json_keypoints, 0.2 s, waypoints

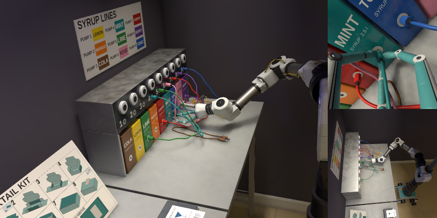R 764 -343 935, 96 -3 -28, -28 -15 -95, 10, tips 0 -18 198, 7 3 197, -8 3 197. Base. Camera 128 1101 1681, 40 -82 -41, -91 -39 -10
{"arm": {"points": [648.4, -338.5, 969.0, 767.7, -340.5, 949.5, 759.3, -344.9, 921.1], "thumb": [0.0, -18.3, 197.8], "index": [6.5, 3.0, 197.2], "middle": [-7.9, 3.4, 197.5]}, "base": [0.0, 0.0, 0.000]}

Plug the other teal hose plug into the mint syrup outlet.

{"arm": {"points": [656.9, -337.0, 966.2, 778.3, -338.0, 952.8, 765.0, -344.8, 909.9], "thumb": [0.0, 6.3, 188.9], "index": [-22.5, -13.3, 182.1], "middle": [21.8, -12.6, 182.1]}, "base": [0.0, 0.6, 0.000]}
